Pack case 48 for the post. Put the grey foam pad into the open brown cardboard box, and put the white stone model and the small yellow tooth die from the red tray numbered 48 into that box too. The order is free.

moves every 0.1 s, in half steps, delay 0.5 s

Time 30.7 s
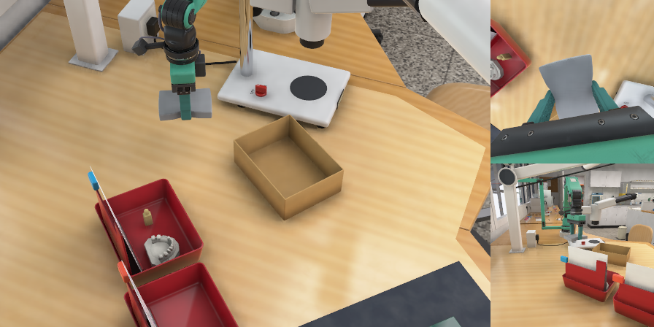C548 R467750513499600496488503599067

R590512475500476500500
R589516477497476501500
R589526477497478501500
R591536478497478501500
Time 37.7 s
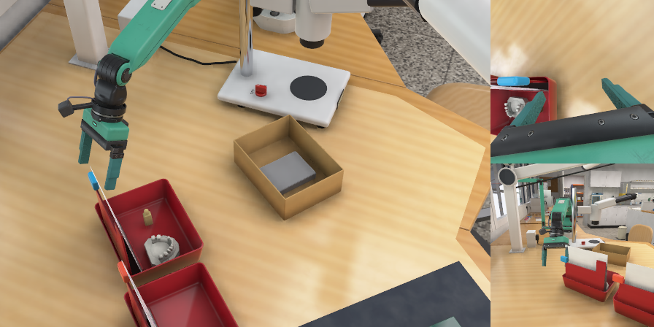C548 R417769482475588459439518577108

R500532481
R492532486
R491528488
R490518497
R489508507
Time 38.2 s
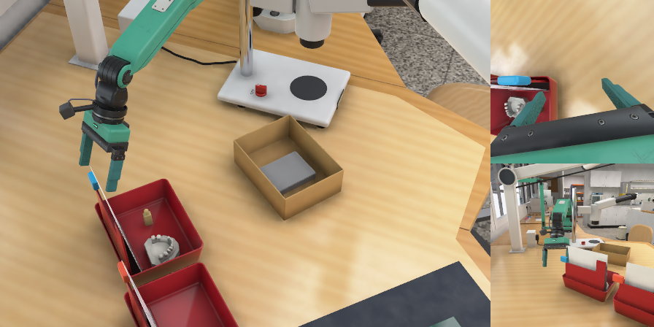C548 R419771481475588459438518576108

R487502518
R484498523502502501500
R479500531
R472500539502504501500
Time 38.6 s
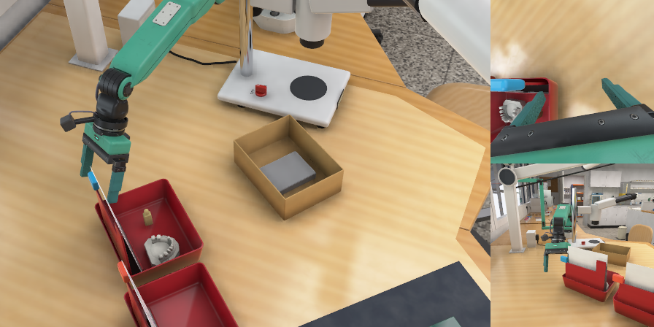C548 R418776478475588459438518576108

R464498551502504501500
R458498561503506499500
R454498568504506500500
R454498572504508500500
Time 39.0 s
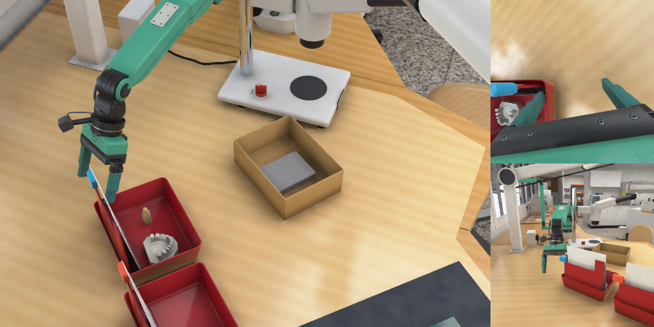C548 R415777481475588459438517577108

R459500576503510499500
R464500579501512498500
R469500582502514497500
R468500584502514497500
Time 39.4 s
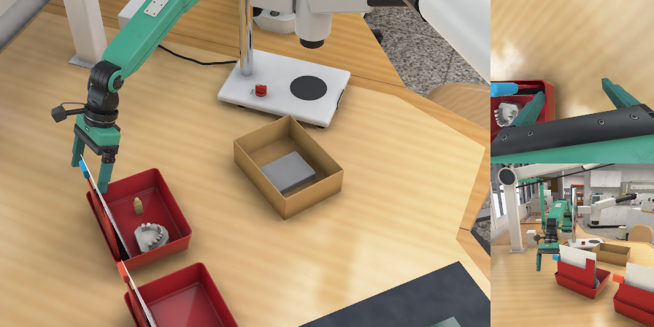C548 R410776489473588461440516579108

R470500585504512498500
R468500584503512499500
R468500584503510499500
R469500582503510499500
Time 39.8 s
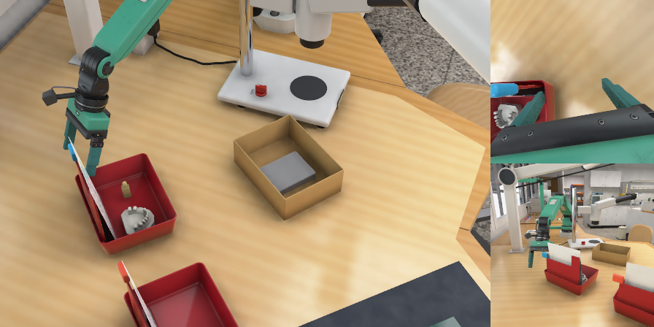C548 R403776502471589464445515582108

R472500577503510499500
R474500571503508499500
R475500560503508499500
R479498550
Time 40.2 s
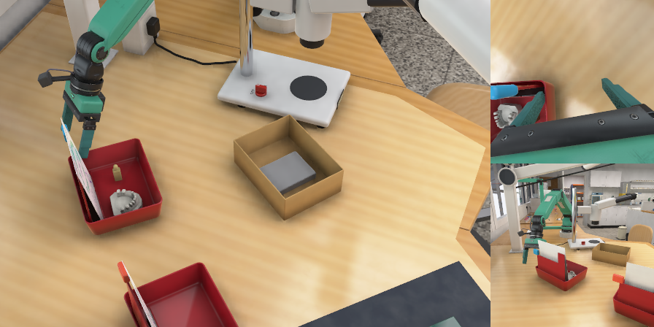C548 R398776516470590467451515586108

R483498539503504499500
R489500530
R494500517
hold
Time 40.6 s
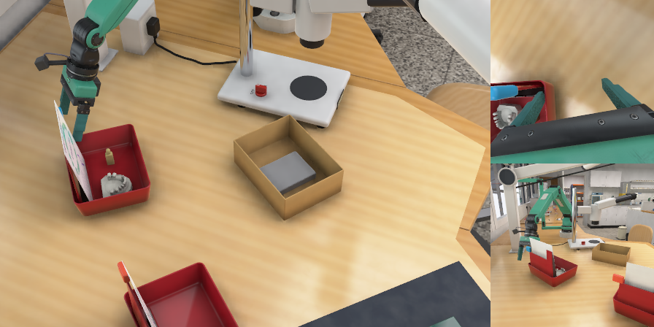C548 R393776529468590470456514589108

R498500503
hold
hold
hold
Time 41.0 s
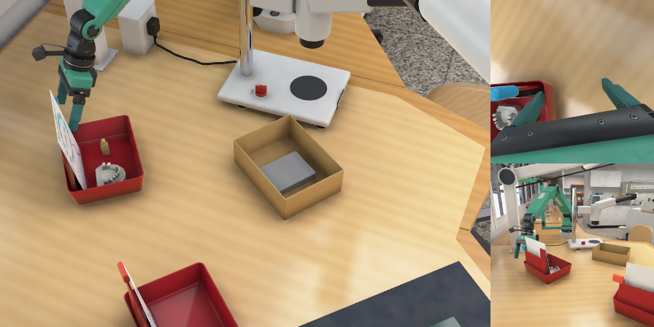C548 R391776535468590472458513590108

R503480502
R513460498500498500487
R532438482503490499500
R552434461507478500474
R571444433511466502500
R586466409512456503500
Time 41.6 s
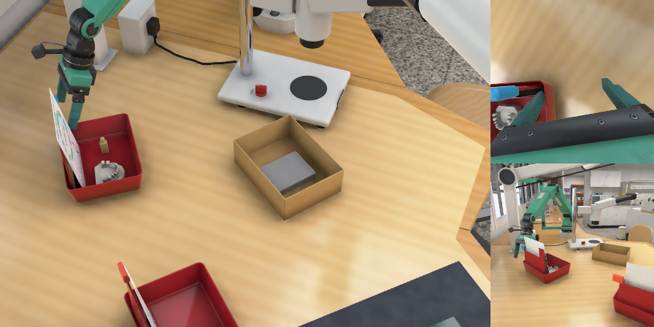C548 R390776536468591472458513590108

R594488396512452503500
R596504392512452503500
R593518393512454503500
R589528400511456502500
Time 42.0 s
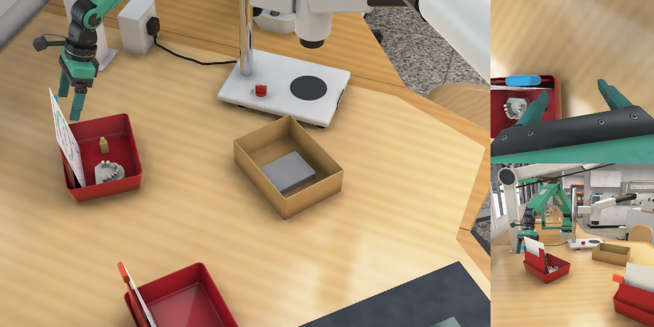C548 R396766532470591472452511587082

R570534416508466502500
R549536439505476503500
R527526463502486501500
hold
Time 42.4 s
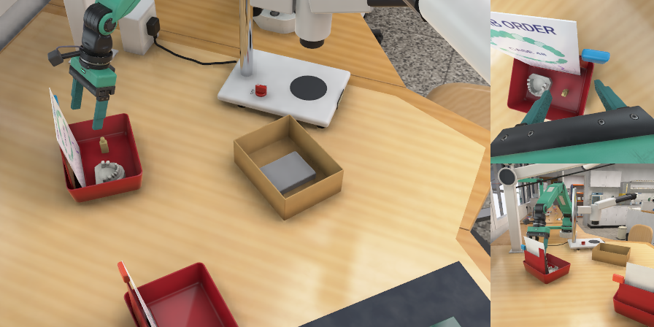C548 R411764515476593471430504571082

R506504494500498500500
hold
hold
hold
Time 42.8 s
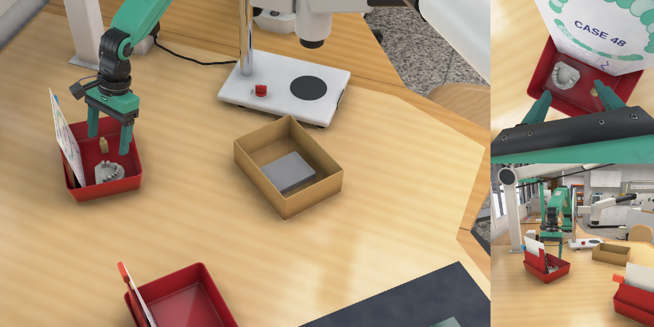C548 R422770502481594472417500556082

R497514493
R493530489
R490548482
R488552481
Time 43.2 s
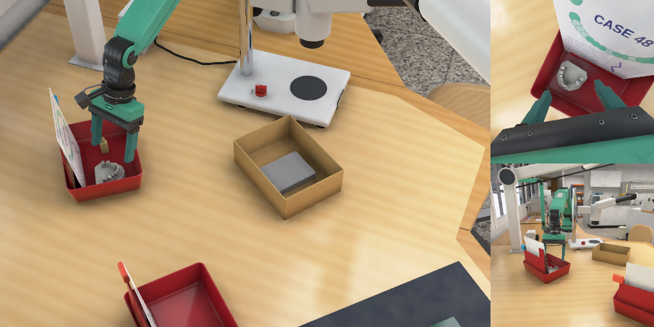C548 R423771500481594471417500555082

R488548481
R490540485
R491532488
R495528490
R495518492
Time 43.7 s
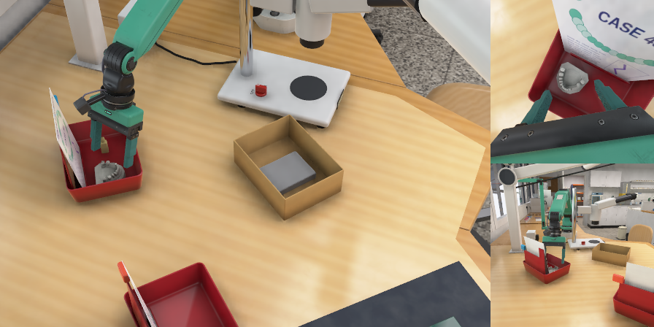C548 R422776498481594472417500555082

hold
hold
R500502500500500500481
hold
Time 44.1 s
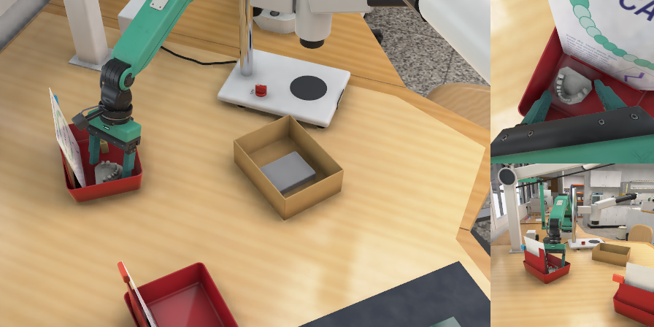C548 R420783496481594472417500555082

hold
R500500500
hold
hold
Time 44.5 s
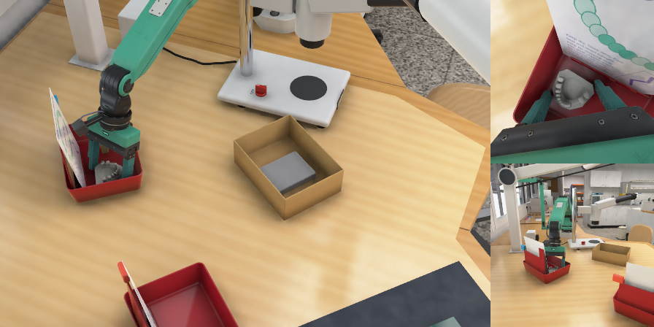C548 R420784495481594471417500555082

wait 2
R505482508
R510460515
R517428526
R520404536
R523386542
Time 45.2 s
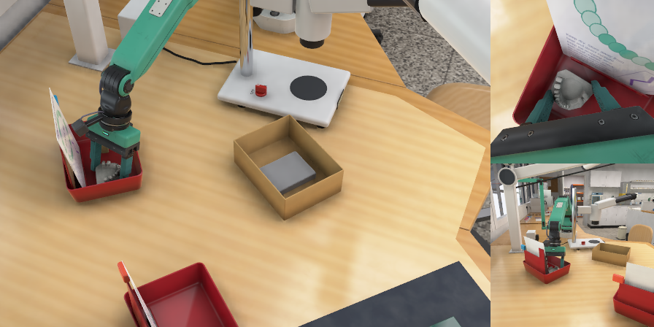C548 R420785495481594471417500555071

R522378544
R528382538
R537394527500498500500
R548414513500494500500
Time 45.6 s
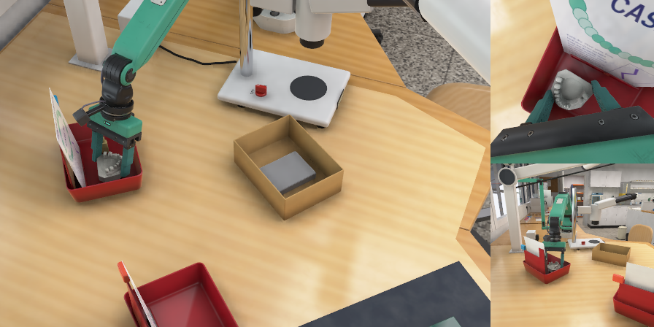C548 R422775499481594471417500555071

R557432499500492500500
R564452487501490498500
R569466479501488498500
R571478471500486500500
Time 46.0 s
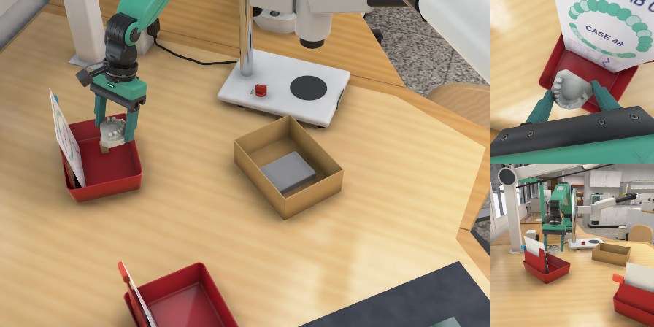C548 R427755505481594471416500555071

R574486467500486500500
R576492467500486500500
R581496467500486500500
R585498467500484500500
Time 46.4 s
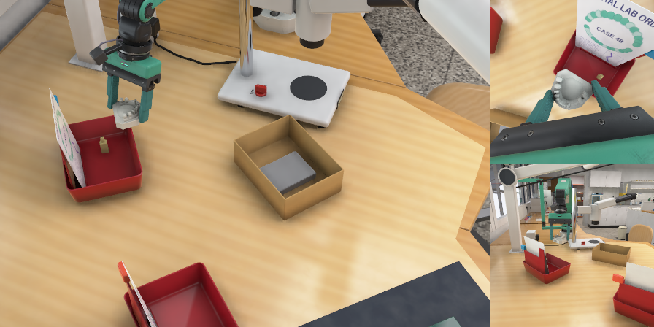C548 R437746504483594471414500550071

R589500470500484500500
R593504470500482500500
R595508474500482500500
R598514478500482500500
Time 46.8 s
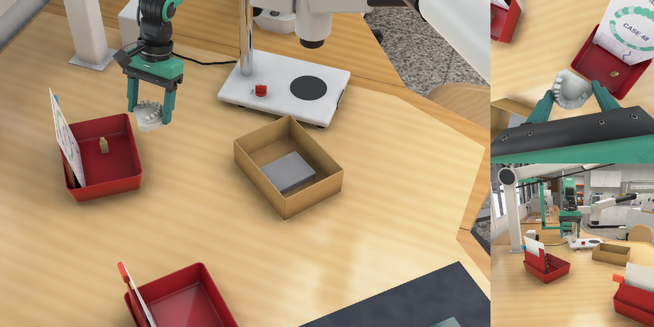C548 R450744499485594469410500543071

R599516483500484500500
R600520486500484500500
R600520490500484500500
R600524497500482500500
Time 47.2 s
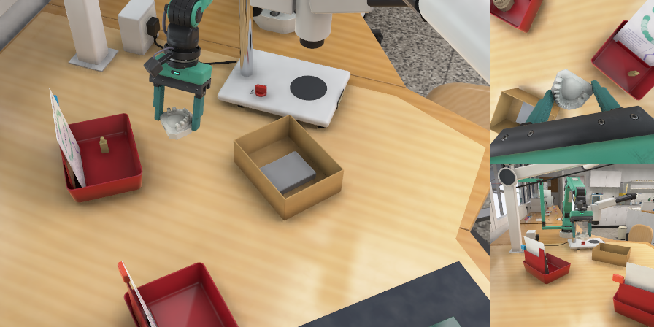C548 R465745494488594468406500534071

R601526503500482500500
R604532509500482500500
R608538514500482500500
R608550519500482500500
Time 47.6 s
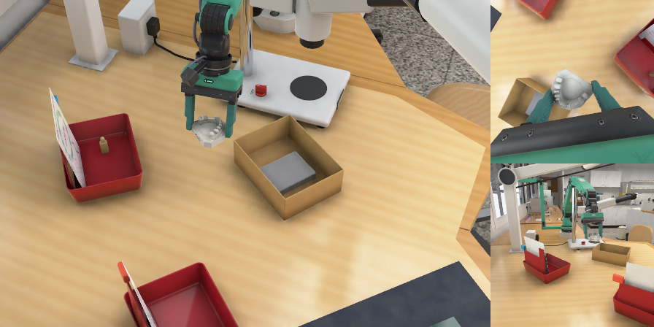C548 R481748491492594467403500524071

R602560520500482500500
R580562518500486500500
R554554512500490500500
R526536507
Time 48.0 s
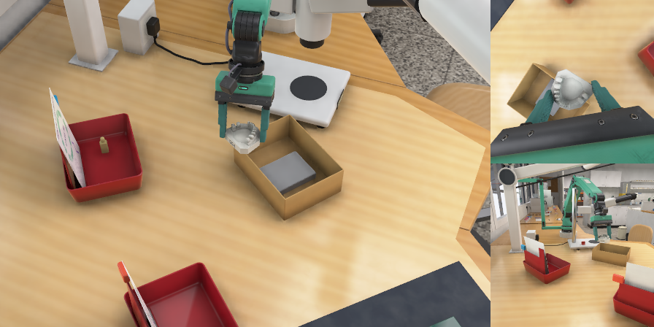C548 R498753492495594466401500514071

R512518503
hold
hold
hold
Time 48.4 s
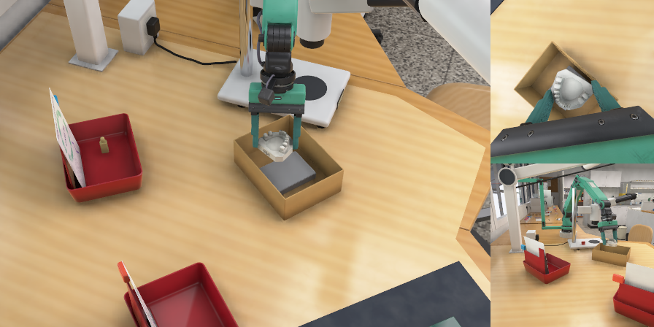C548 R512763495498594466400500505071

R499520497
R500542496
R500562493
R500566493
R499560495
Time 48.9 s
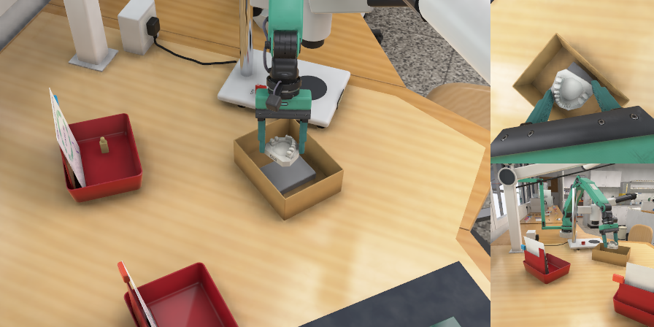C548 R514765495499594466400500504071

R500548496500500500512
R499530497
hold
R500504500
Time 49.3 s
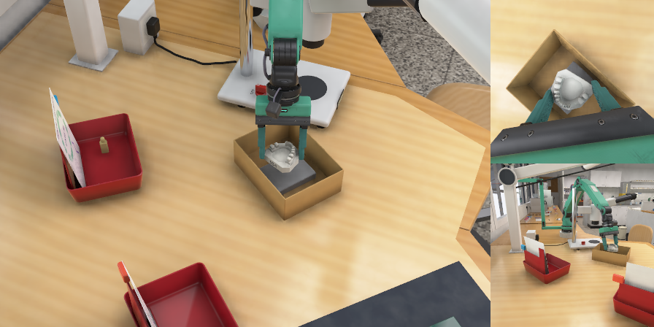C548 R514772495499594466400500504071

hold
hold
R501480503
R499456506
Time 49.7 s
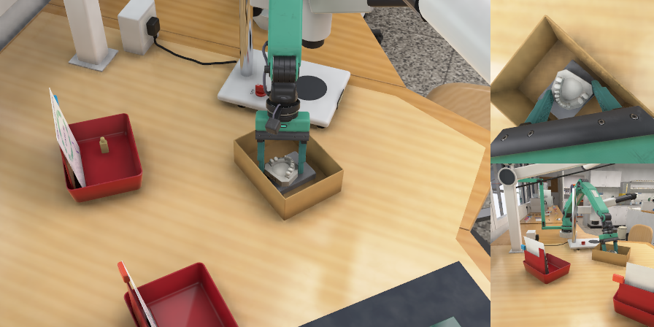C548 R514780494499594466400500504083

R493424508500502500500
R480404509501506498485
R452398506504514498500
R425406501505524496474
R407426500508528495500
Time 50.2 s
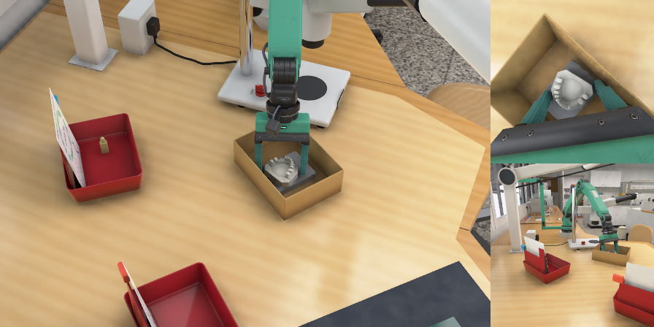C548 R514779494499594466400500504083

R401442501508530495491
R401458505508530495500
R402466508505530496492
R399474512505530496500
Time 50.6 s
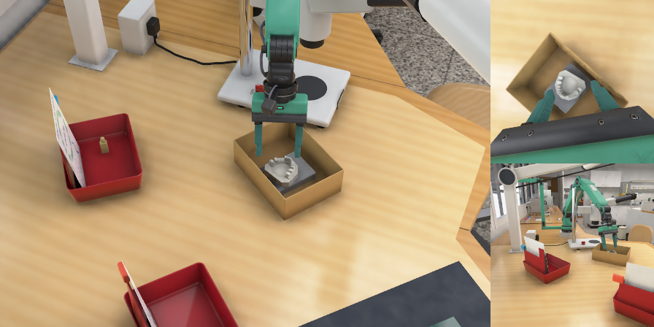C548 R509763495498594467400501509058

R396476517505530496495
R396482521506532494500
R397484527506532494500
R401488529506532494500
